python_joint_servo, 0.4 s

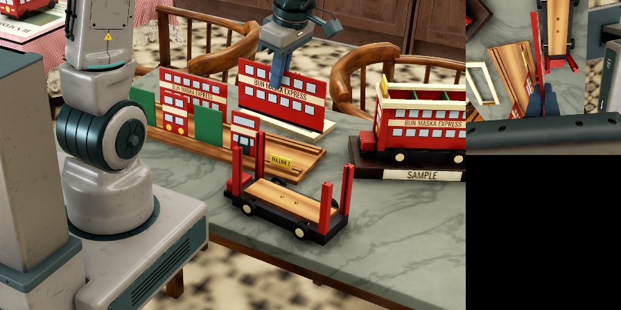R joints 4 3 -27 122 12 60 58, 381 -146 247, 2 17 -99, -100 10 -1, 3. Torso joints 505. Base. Camera -647 -652 774, 74 43 -52, 51 -86 1
arm.servo_j([0.066, 0.050, -0.475, 2.124, 0.206, 1.050, 1.016])
arm.gripper.move(0.003)
torso.move(0.505)
base.move(0.000, 0.000, 0.000)

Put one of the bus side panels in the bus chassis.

arm.servo_j([0.179, -0.039, -0.578, 2.246, 0.132, 1.033, 0.869])
arm.gripper.move(0.000)
